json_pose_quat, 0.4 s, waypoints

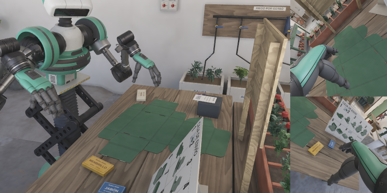R 354 -489 1040, 0 0 -100, 100 0 0, 96, tips 15 -12 123, 21 106 124, 4 106 125, -13 107 122, -28 104 102. L 498 -18 990, 0 0 -100, -100 0 0, 96, tips 15 12 123, 21 -106 124, 4 -106 125, -13 -107 122, -28 -104 102. Base. Camera 944 -1023 1406, -37 84 -41, 91 41 0
{"right": {"position": [0.354, -0.489, 1.040], "rotation": [0.002, -0.707, -0.707, -0.001], "gripper": 0.096, "thumb": [0.015, -0.012, 0.123], "index": [0.021, 0.106, 0.124], "middle": [0.004, 0.106, 0.125], "ring": [-0.013, 0.107, 0.122], "little": [-0.028, 0.104, 0.102]}, "left": {"position": [0.498, -0.018, 0.990], "rotation": [0.001, -0.707, 0.707, 0.002], "gripper": 0.096, "thumb": [0.015, 0.012, 0.123], "index": [0.021, -0.106, 0.124], "middle": [0.004, -0.106, 0.125], "ring": [-0.013, -0.107, 0.122], "little": [-0.028, -0.104, 0.102]}, "base": [0.000, 0.000, 0.000]}

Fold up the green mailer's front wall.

{"right": {"position": [0.353, -0.487, 1.041], "rotation": [0.000, -0.707, -0.707, 0.000]}, "left": {"position": [0.497, -0.015, 0.990], "rotation": [0.000, -0.707, 0.707, 0.000]}, "base": [0.014, -0.031, -0.021]}
